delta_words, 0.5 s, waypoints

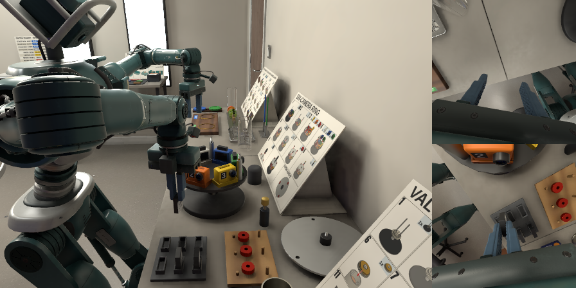R -101 370 602, 0 100 0, 96 0 -27, 10. L -94 307 1102, 0 100 0, -49 0 -87, 62. Base. Camera 505, -1 37 93, 100 2 0

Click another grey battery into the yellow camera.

R right 86 up 72 away 91 cw 36 close 10 L right 0 tipaway 0 B500500500
